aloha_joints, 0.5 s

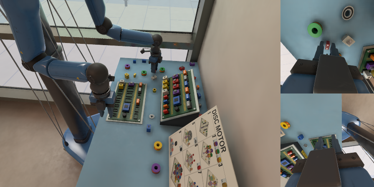R joints 19 -27 130 0 -103 71, 255 -277 167, 0 0 -100, -100 1 0, 30. L joints 4 4 77 0 -81 -27, 448 240 25, 0 0 -100, -39 -92 0, 25. Torso joints 830. Base. Camera 452 -717 761, -8 69 -72, 99 10 0
[0.065, 0.068, 1.345, -0.001, -1.417, -0.466, 0.27, 0.333, -0.473, 2.274, -0.002, -1.801, 1.243, 0.32, 0.830, 0.000, 0.000, 0.000]

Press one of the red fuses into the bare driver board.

[0.065, 0.069, 1.341, -0.001, -1.413, -0.466, 0.00, 0.333, -0.473, 2.274, -0.002, -1.801, 1.243, 0.32, 0.830, 0.000, 0.000, 0.000]
